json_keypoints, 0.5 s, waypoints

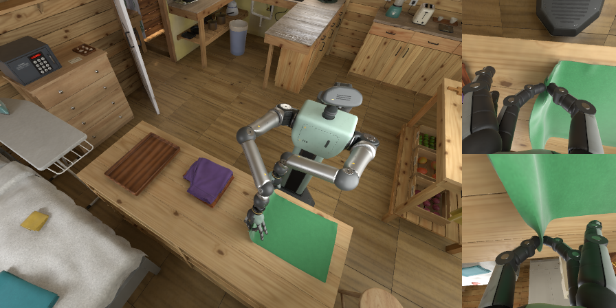R 679 -116 113, 31 2 -95, 1 100 2, 0, tips 0 -6 145, 23 85 143, 0 11 146, -23 78 145. L 382 -134 110, 0 -12 -99, 2 99 -12, 1, tips 0 22 143, 23 -78 145, 0 4 143, -23 -78 145. Base. Camera 1088 -38 1312, -53 -29 -80, -50 87 2
{"right": {"points": [642.2, -117.9, 227.1, 679.0, -126.0, 112.7, 679.1, -106.0, 113.1], "thumb": [0.0, -5.9, 144.9], "index": [23.0, 84.8, 142.6], "middle": [0.0, 11.5, 145.9], "ring": [-23.0, 78.2, 145.2]}, "left": {"points": [382.1, -120.0, 228.8, 382.1, -124.1, 108.4, 381.8, -144.8, 110.9], "thumb": [0.0, 22.1, 143.4], "index": [23.0, -77.9, 145.3], "middle": [0.0, 3.5, 143.4], "ring": [-23.0, -78.2, 145.2]}, "base": [0.0, 0.0, 0.000]}

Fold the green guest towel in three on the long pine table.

{"right": {"points": [640.1, -68.6, 246.6, 679.7, -75.3, 133.0, 679.8, -55.3, 133.6], "thumb": [0.0, 15.6, 132.4], "index": [23.0, 89.1, 139.6], "middle": [0.0, -20.7, 127.7], "ring": [-23.0, 77.9, 145.3]}, "left": {"points": [379.7, -66.1, 247.2, 379.7, -76.7, 127.3, 379.4, -96.4, 130.7], "thumb": [0.0, 3.1, 136.1], "index": [23.0, -77.5, 145.5], "middle": [0.0, 27.3, 126.2], "ring": [-23.0, -77.8, 145.3]}, "base": [-0.1, -0.2, 0.000]}
